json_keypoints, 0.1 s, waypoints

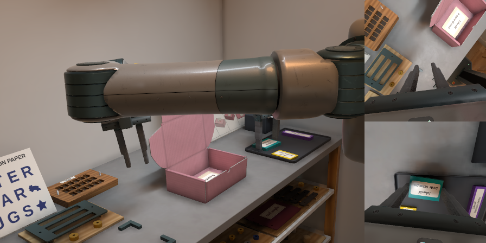R 680 -472 19, 0 0 -100, -6 -100 0, 99. L 649 234 182, 1 -21 -98, -66 -74 15, 40. Base. Camera -241 964 646, 66 -69 -30, -73 -69 -4
{"right": {"points": [679.4, -471.6, 138.8, 683.4, -412.5, 18.8, 675.8, -530.8, 18.8]}, "left": {"points": [647.4, 259.0, 299.4, 629.0, 211.9, 186.5, 668.2, 255.9, 177.5]}, "base": [0.0, 0.0, 0.000]}

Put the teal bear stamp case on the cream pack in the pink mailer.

{"right": {"points": [680.2, -472.0, 138.7, 683.9, -418.2, 18.8, 676.3, -525.5, 18.6]}, "left": {"points": [647.0, 258.7, 299.4, 629.0, 211.9, 186.4, 668.0, 256.1, 177.5]}, "base": [-0.1, 0.0, 0.001]}
